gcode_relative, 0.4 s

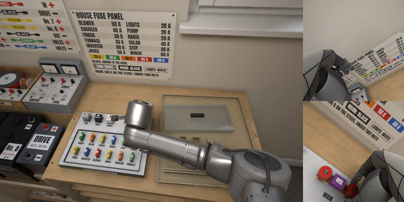R 694 -122 59, -1 0 -100, 100 -10 -1, 17, tips 15 27 134, 16 75 136, 7 47 79, -11 44 70. L 688 70 619, 0 0 -100, -100 0 0, 104, tips 9 10 133, 25 -112 135, 7 -113 135, -11 -113 131. Base. Camera 257 -187 711, 65 4 -76, 2 -100 -3

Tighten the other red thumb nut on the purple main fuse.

T1 G91 G1 X-0.5 Y-1.1 Z1.0 A0.2 B0.0 C27.0 S17.8
T1 M100 (middle) 0.0 -0.2 1.1
T2 G91 G1 X0.3 Y-0.7 Z-0.1
M100 (base) 0.0 0.1 0.0
